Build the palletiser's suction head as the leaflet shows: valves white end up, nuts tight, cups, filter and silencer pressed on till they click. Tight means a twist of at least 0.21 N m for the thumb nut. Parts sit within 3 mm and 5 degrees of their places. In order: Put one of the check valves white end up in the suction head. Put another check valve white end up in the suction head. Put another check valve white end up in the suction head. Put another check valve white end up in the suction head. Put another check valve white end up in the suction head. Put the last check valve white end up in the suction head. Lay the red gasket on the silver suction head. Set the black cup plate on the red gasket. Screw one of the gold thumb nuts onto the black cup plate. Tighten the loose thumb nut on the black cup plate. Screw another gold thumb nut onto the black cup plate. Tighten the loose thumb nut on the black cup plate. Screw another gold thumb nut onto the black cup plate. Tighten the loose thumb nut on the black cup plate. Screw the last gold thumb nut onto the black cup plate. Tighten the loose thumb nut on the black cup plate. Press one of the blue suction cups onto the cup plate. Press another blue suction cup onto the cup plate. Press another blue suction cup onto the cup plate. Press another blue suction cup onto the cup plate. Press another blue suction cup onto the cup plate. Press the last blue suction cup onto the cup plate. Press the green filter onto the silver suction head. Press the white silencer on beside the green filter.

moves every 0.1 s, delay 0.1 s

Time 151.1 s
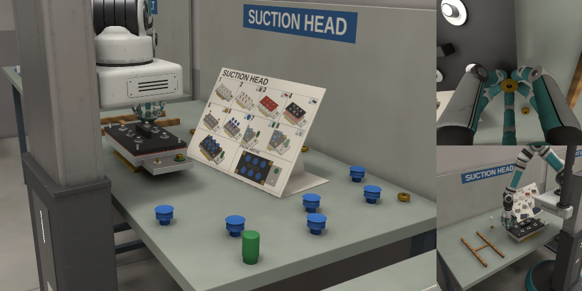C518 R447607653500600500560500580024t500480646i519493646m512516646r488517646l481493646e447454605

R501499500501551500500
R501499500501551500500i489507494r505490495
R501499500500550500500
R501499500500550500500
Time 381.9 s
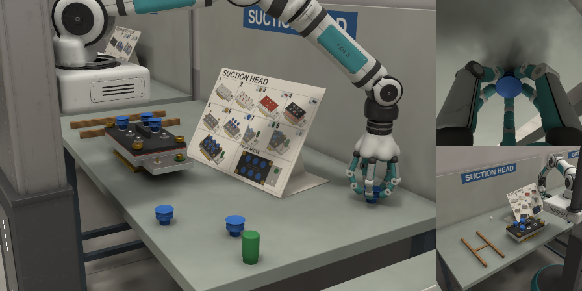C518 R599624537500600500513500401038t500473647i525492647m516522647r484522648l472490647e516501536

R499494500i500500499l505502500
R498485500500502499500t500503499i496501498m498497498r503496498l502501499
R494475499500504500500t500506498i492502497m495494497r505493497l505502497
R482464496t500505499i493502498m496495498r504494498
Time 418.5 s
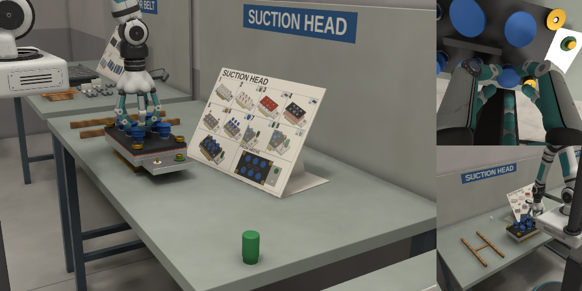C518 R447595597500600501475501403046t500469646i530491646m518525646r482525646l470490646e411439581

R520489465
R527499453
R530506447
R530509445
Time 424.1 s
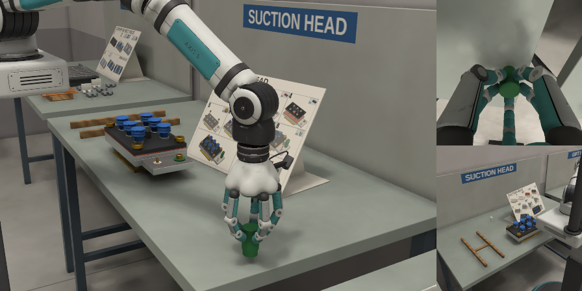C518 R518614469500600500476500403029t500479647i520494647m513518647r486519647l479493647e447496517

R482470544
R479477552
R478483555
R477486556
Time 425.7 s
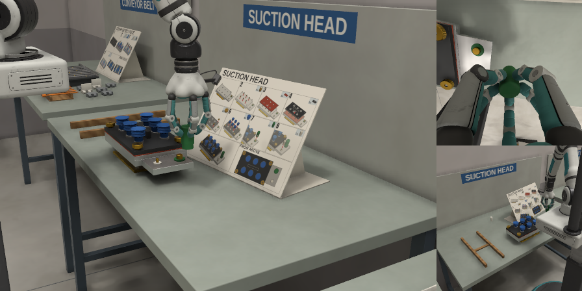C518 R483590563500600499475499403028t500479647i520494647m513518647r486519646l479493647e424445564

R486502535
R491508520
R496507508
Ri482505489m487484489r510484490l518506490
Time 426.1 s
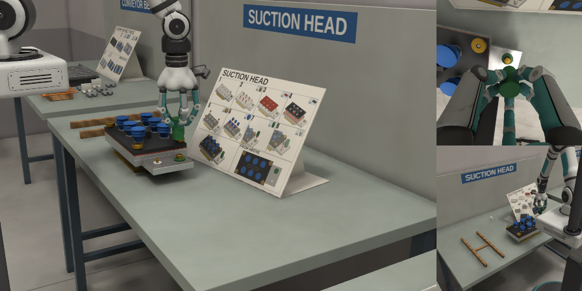C518 R476592579500600499475499403028t500479647i520494647m513518647r486519646l479493647e422444572

hold
R500498499501500500500
R500499500
hold
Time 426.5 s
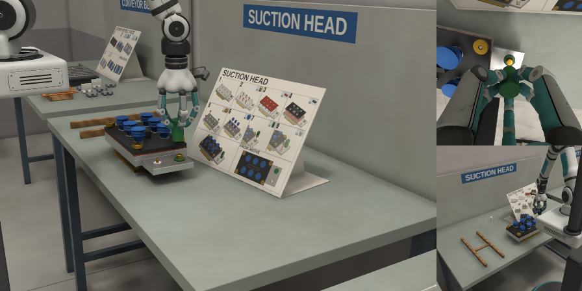C518 R476592580500600500475500403028t500479647i520494646m513518647r486518646l479493647e422444571

hold
hold
R499499498
hold
hold
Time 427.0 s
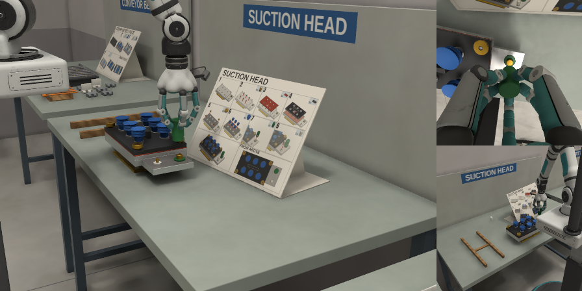C518 R476592580500600500475500403028t500479647i520494646m513518647r486518646l479493647e422444571

hold
R500508500
R501517500
R501521500
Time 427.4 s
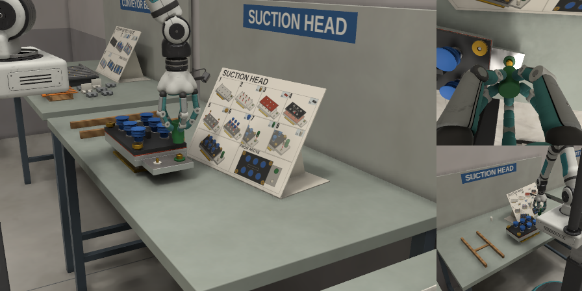C518 R477595580500600500475500403028t500479647i520494646m512518647r486518646l479493647e423444572

R501520500499500500500i483505491m489483490r512485490l518507490
R500515500
R499509500
R499506500
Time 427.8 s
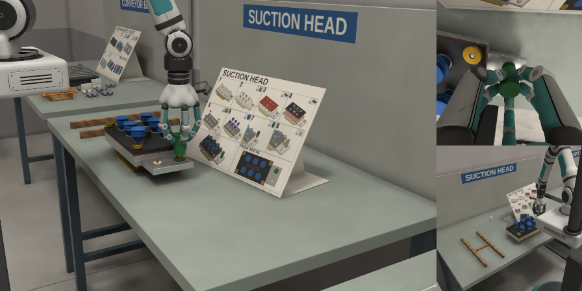C518 R477603580499600499475499403028t500479647i520493646m513518647r486519646l479494647e430450573

R499506499
hold
hold
hold
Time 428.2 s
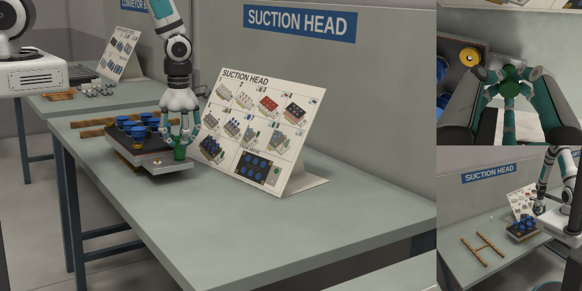C518 R477605580499600500475499403028t500479647i520493646m513518647r486519646l479494647e432451573

R500502500t500515492i480506488m486482487r512482488l521507488
R500504500t500516491i479506487m485481486r513481487l522508487
R499505499t500517491
R499507499
R499508499
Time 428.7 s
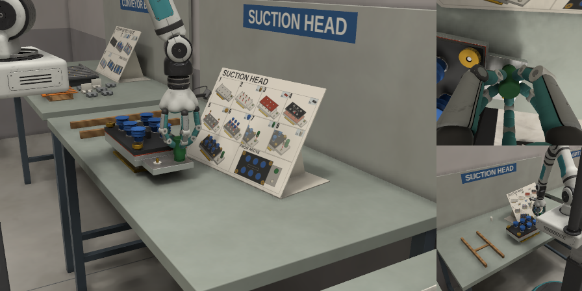C518 R477605580500600500475499403028t500479646i520494646m513518647r486518646l479494646e433452573

R500509499i479507487m486480486l523507486
R500509499
hold
hold
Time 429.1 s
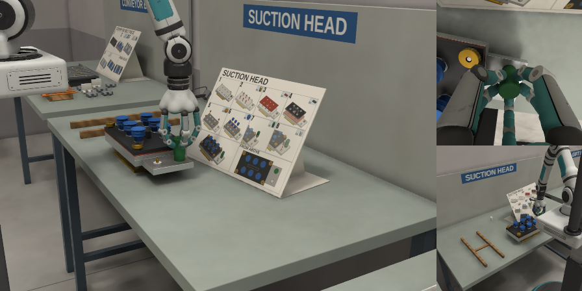C518 R477606580500600500475500403028t500479646i519494646m512518646r486518646l479493646e433452573

R499504499500500500500
R499500499
R500498499
R500496499
hold
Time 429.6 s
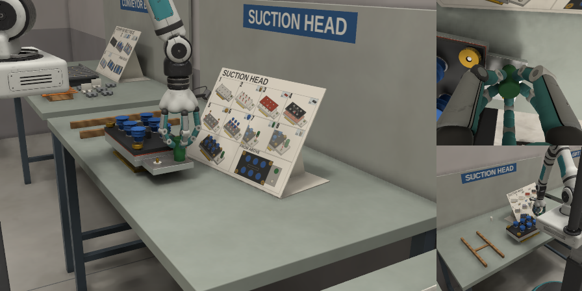C518 R477606580499600500475499403028t500479646i520494646m512518646r486518646l479493646e433452573

hold
R500496499t500509496i489504494m492489494r507490494l512504494
Rt500501500i499500500m500499500r500499500l501500500
R500496499t500499500i501500500m500501500r500501500l499500500
Rm500500499
Rt500500499i500500499m500500499r500500499l500500499
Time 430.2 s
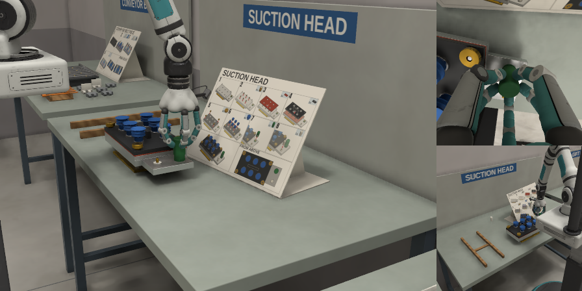C518 R477605580500600500475500403031t500477647i521493647m513519648r485520647l477493647e432451573

Rt500500499i501500499m501501499r500500499l500500499
Rt500495499i504499500m503504500r498503499l497499499
Rt500492499i507498500m504505500r496506499l494498499
Rt500493500r496506500
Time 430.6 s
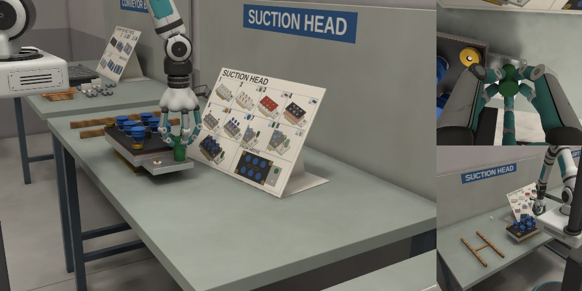C518 R477605580500600500475500403035t500476646i522493646m514521646r484521646l475492647e432451573

R499499499t500501501i500500501m500499500r500501501l501500501
R498490499r502498501l503501501
R498479500t500504500l504501500
R499473508i498500499r501499499
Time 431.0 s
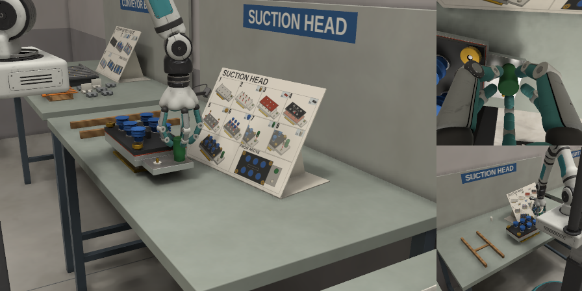C518 R477603580499600500475499403041t500472647i526492647m516523647r482525647l472491647e431450573

R498472519i500500499r502497500
R497480535l501500500
R495490551i501500500
R494497559
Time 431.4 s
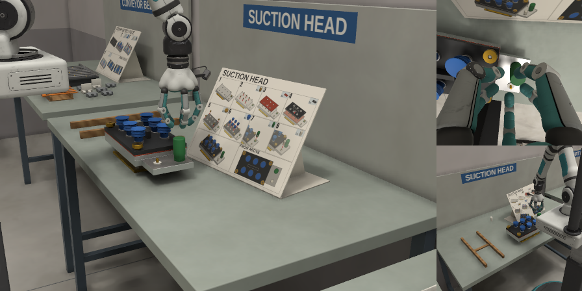C518 R477592592500600499475499403037t500474647i525492646m516522647r484522647l475492647e422445579

R494500561
R494502562
R494502562
R499504561
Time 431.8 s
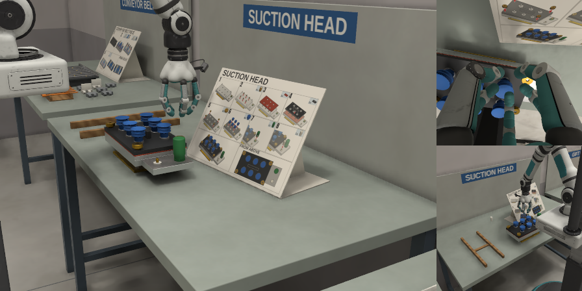C518 R475592616500600499475499403036t500474647i525492646m516522647r485521647l475492647e422447589

R505506560
R514509558
R522512556
R529515551501500499500
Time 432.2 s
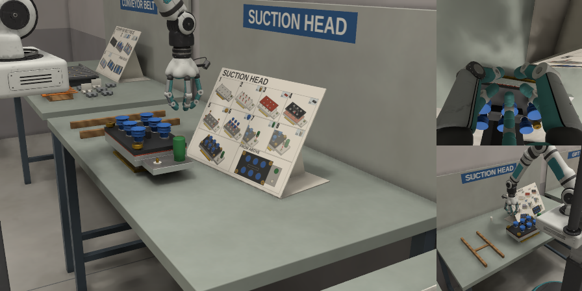C518 R478595643500600499475499403036t500474647i525492646m516522647r485521647l475492647e425455602

R534516547
R538516543
R541516539
R540515533
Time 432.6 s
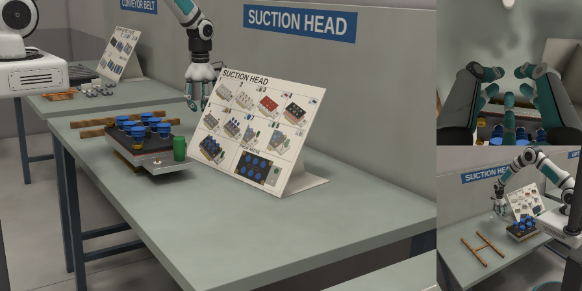C518 R493602665500600499475499403036t500474647i525492646m516522647r485521647l475492647e434473615

R537514528
R533512524
R526509519
R518506512
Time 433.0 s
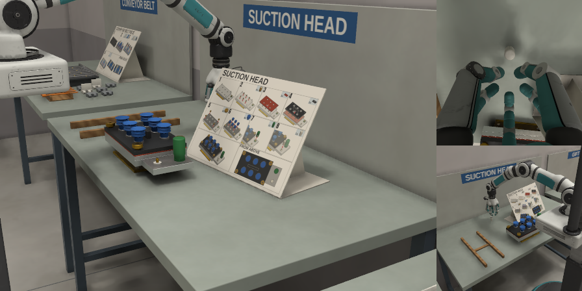C518 R509609679500600499475499403036t500474647i525492646m516522647r485521647l475492647e441497621

R509503505
hold
hold
hold
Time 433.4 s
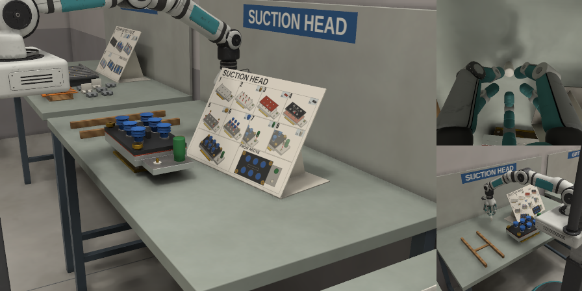C518 R514611682500600499475499403036t500474647i525492646m516522647r485521647l475492647e443507622

hold
R500505499501500500500
R500513499
R500519499
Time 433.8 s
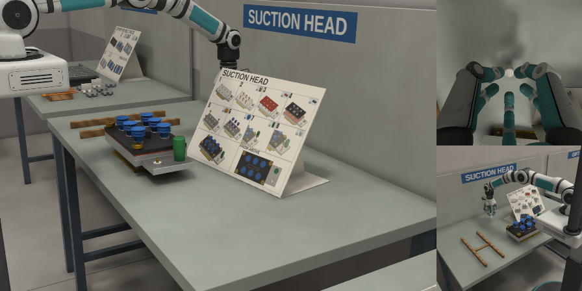C518 R514613682500600500475500403036t500474647i525492646m516522647r485521647l475492647e443509622

R500521499
R499518499
R499513499
R499506499
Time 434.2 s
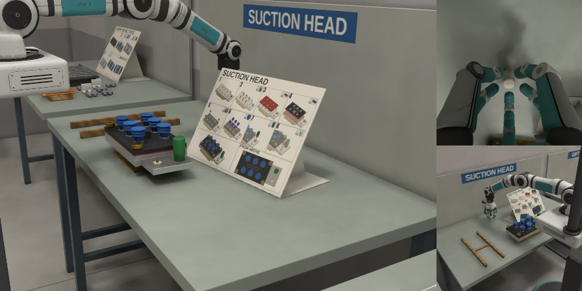C518 R514621683500600500475500403036t500474647i525492646m516522647r485521647l475492647e444516622

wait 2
R499499498
Rt500502500i499500501m499499500r501498500l502501500
R500499498501499500500t500505500i496501501m497496500r503496500l505502500
Rt500505500r503496500
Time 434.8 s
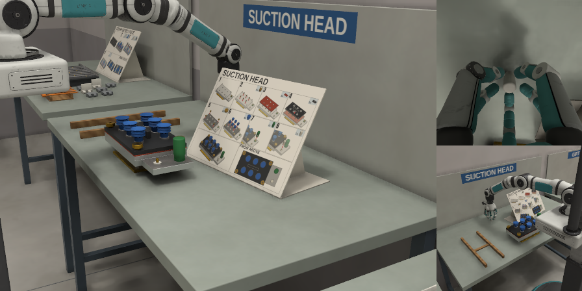C518 R514623683500600500475500403036t500474647i525492646m515521647r485520647l475492647e444516622

R500498499500499500500t500505500i494502500m497496500r503496500l505502500
R499498499t500505500i494502500m497496500r504495500l505501500
R499499499500499500500t500505500i494502500m497496500l505501500
Rt500505500i494502500m497496500r504495500l505502500
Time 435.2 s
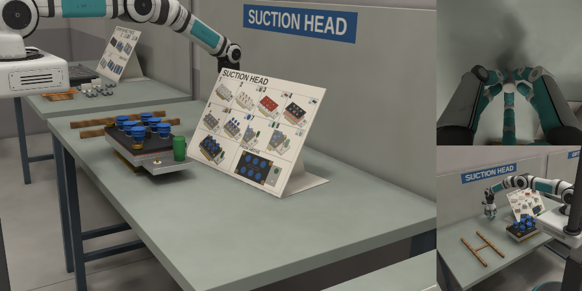C518 R514622683500600500477500403024t500481647i519494647m512517647r488516647l481494647e444516622

R499497498t500501500i493502499m497495500r501499499l505502500
R499494498t500503498i495502497m498496498r503495497l504501498
R498485497500501500500t500508495i488504492m494491493r508489492l511503493
R496477495500502500500t500512493i483505489m490487490r511485489l516505489
